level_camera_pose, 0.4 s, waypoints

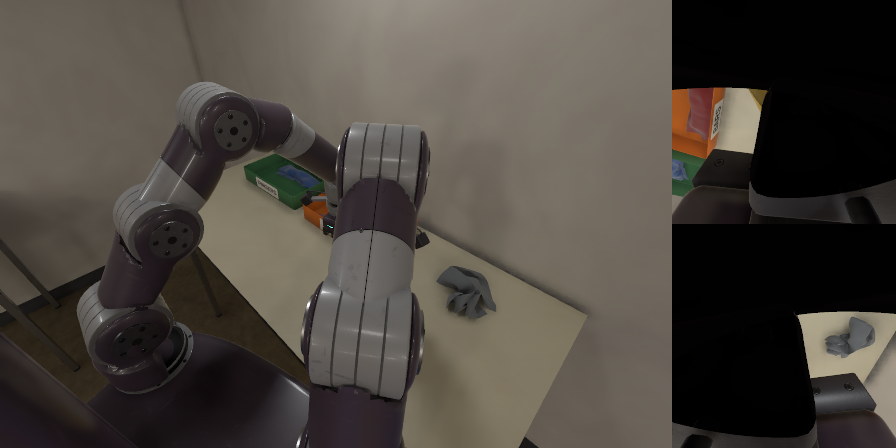R 93 540 525, 2 100 4, 55 -5 83, 3. L 7 539 582, 3 100 4, -56 5 -83, 3. Base. Camera 760, -2 62 78, 100 3 0
R523635381502600504555495583003 L502635395503600504444505417003 B500500500

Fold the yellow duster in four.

R523635381503600504555495583006 L502635396503600504444505417000 B524559486
